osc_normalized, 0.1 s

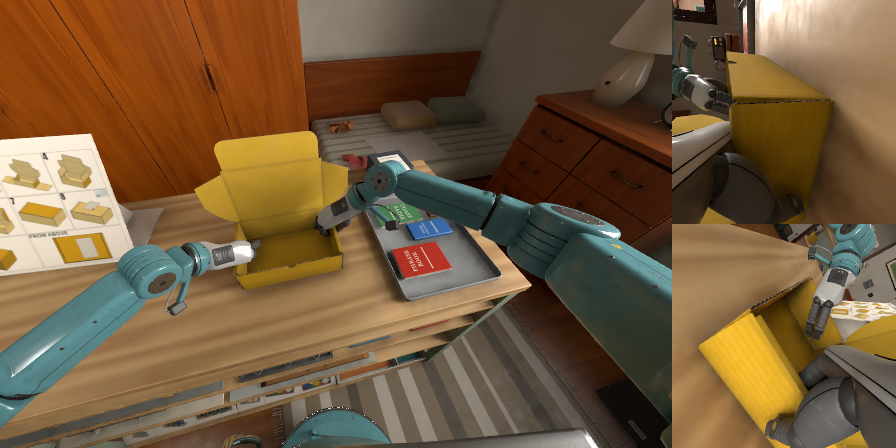R 560 -22 852, 30 6 -95, -18 98 0, 3, tips 14 38 124, 18 56 125, 3 56 125. L 522 205 845, 69 13 -71, -19 98 0, 3, tips 15 -37 123, 21 -55 124, 4 -56 122. Base. Head -4 48. Camera 157 -5 1332, 67 -5 -74, -7 -100 0

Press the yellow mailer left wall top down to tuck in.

[0.000, 0.000, 0.000, 0.000, 0.000, 0.000, 1.00, 0.000, 0.000, 0.000, 0.000, 0.000, 0.000, 0.000, 0.000, 0.000, -0.001, -0.001, -0.006, -0.004, -0.052, 0.001, 0.99, 0.000, 0.000, 0.000, 0.000, 0.000, 0.000, 0.000, 0.000, 0.000, 0.000, 0.000, 0.000, 0.000, 0.000]
